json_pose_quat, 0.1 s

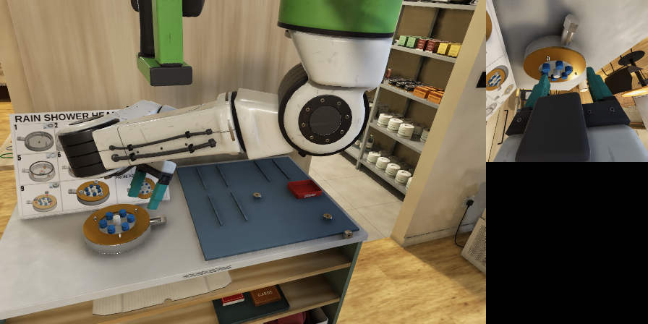R 743 193 951, -23 46 -86, -89 -46 -1, 73. Base. Camera -5 287 1463, 78 -41 -47, -43 -90 7
{"arm": {"position": [0.743, 0.193, 0.951], "rotation": [0.141, -0.824, 0.499, 0.227], "gripper": 0.073}, "base": [0.000, 0.000, 0.000]}

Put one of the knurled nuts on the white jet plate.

{"arm": {"position": [0.743, 0.139, 0.950], "rotation": [0.088, -0.897, 0.380, 0.208]}}
